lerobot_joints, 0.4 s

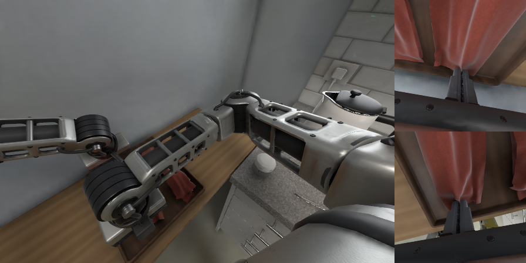R joints 73 5 -94 118 -111 92 -86, 250 50 37, 5 3 -100, 31 -95 -1, 2. L joints 95 28 -114 106 -115 74 -73, 470 122 38, 34 15 -93, -37 93 2, 2. Torso joints 484. Base. Head -22 45. Camera 115 -30 449, 66 -27 -71, -38 -93 0
{"right_j1.pos": 72.9, "right_j2.pos": 5.1, "right_j3.pos": -94.4, "right_j4.pos": 117.6, "right_j5.pos": -110.9, "right_j6.pos": 92.3, "right_j7.pos": -85.7, "right_grip.pos": 2, "left_j1.pos": 94.7, "left_j2.pos": 28.1, "left_j3.pos": -114.3, "left_j4.pos": 106.0, "left_j5.pos": -114.8, "left_j6.pos": 73.6, "left_j7.pos": -73.4, "left_grip.pos": 2, "t1.pos": 483.6, "forward.pos": 0.0, "left.pos": 0.0, "turn_left.pos": 0.0, "pan.pos": -22.0, "tilt.pos": 45.0}

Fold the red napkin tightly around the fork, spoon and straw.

{"right_j1.pos": 72.7, "right_j2.pos": 7.3, "right_j3.pos": -92.3, "right_j4.pos": 119.7, "right_j5.pos": -110.5, "right_j6.pos": 90.2, "right_j7.pos": -86.3, "right_grip.pos": 0, "left_j1.pos": 96.3, "left_j2.pos": 27.0, "left_j3.pos": -114.2, "left_j4.pos": 105.8, "left_j5.pos": -112.0, "left_j6.pos": 77.0, "left_j7.pos": -75.0, "left_grip.pos": 0, "t1.pos": 483.6, "forward.pos": 0.1, "left.pos": 0.0, "turn_left.pos": 0.0, "pan.pos": -22.0, "tilt.pos": 45.0}
